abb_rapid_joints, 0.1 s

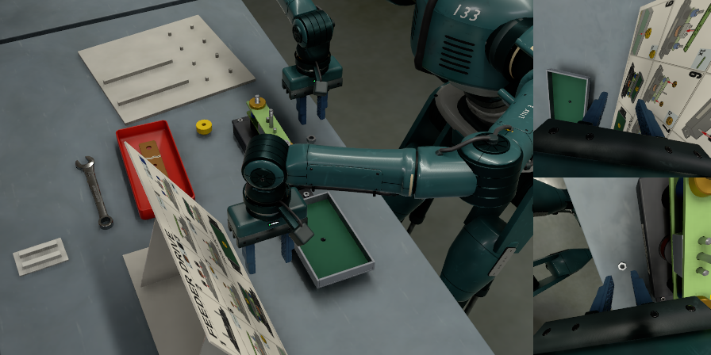R joints 98 46 -111 136 -97 76 5, 295 -151 69, -1 0 -100, 100 -9 -1, 31. L joints 98 32 -98 67 -82 89 -60, 578 222 157, 0 -1 -100, 100 -8 0, 50. Torso joints 405. Base. Camera 933 973 1128, -31 -65 -69, -90 44 -2
T_ROB_R: MoveAbsJ [97.6,46.3,-110.6,136.1,-96.6,76.0,4.6], vmax, fine, tool0;
T_ROB_R: g_MoveTo 30.7;
T_ROB_L: MoveAbsJ [98.3,32.2,-98.2,67.4,-81.8,89.1,-59.7], vmax, fine, tool0;
T_ROB_L: g_MoveTo 49.7;
Set_torso [404.9];
Set_base [0.0,0.0,0.0];

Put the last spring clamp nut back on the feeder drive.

T_ROB_R: MoveAbsJ [94.1,45.6,-113.1,134.9,-102.0,73.9,5.4], vmax, fine, tool0;
T_ROB_L: MoveAbsJ [98.3,32.3,-98.2,67.5,-81.8,89.1,-59.7], vmax, fine, tool0;
Set_base [-0.1,-0.1,0.0];
